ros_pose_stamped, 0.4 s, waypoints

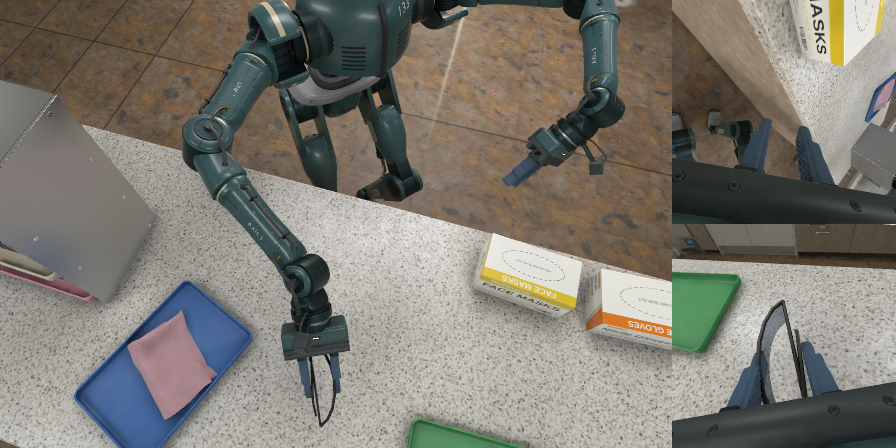R 714 -440 85, 73 -25 -64, -32 -95 1, 40. L 529 114 95, -1 -66 -75, -1 -75 66, 29. Camera 806 -447 891, -40 19 -89, 46 89 -1
right_pose: {position: {x: 0.7143, y: -0.4400, z: 0.0846}, orientation: {x: 0.893, y: -0.146, z: 0.419, w: 0.072}}
right_gripper: {position: 0.0395}
left_pose: {position: {x: 0.5293, y: 0.1135, z: 0.0953}, orientation: {x: 0.935, y: -0.005, z: -0.003, w: 0.355}}
left_gripper: {position: 0.0291}

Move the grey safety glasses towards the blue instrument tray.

right_pose: {position: {x: 0.7107, y: -0.4457, z: 0.0892}, orientation: {x: 0.893, y: -0.150, z: 0.418, w: 0.073}}
right_gripper: {position: 0.0349}
left_pose: {position: {x: 0.5288, y: 0.1132, z: 0.0949}, orientation: {x: 0.936, y: -0.002, z: -0.001, w: 0.353}}
